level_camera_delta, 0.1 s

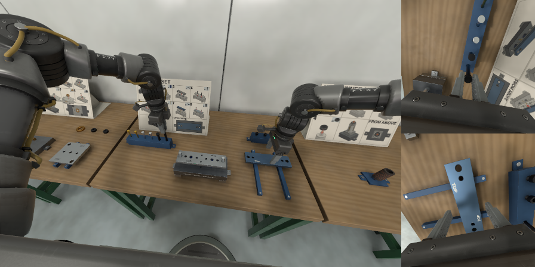R 323 507 361, 0 100 0, 14 0 99, 76. L -179 450 466, 0 100 0, 14 0 99, 18. Base. Camera 578, 0 72 70, 100 0 0

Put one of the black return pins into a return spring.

R500500500 L505457497500500500498
